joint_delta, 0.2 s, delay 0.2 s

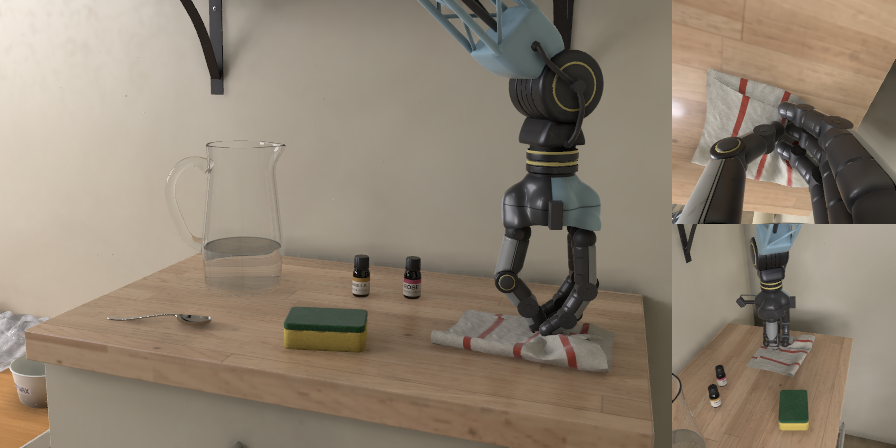R joints 62 58 -28 81 31 47 25, 199 -782 27, -2 -3 -100, -56 -83 4, 0, tips 0 -11 176, 30 0 176, 0 12 180, -30 -1 176. Torso joints 485. Camera -496 -174 327, 89 -41 -21, -42 -91 1

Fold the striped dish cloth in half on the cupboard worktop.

R497500496487496513509501t500512495i500500500m500489496r500499499
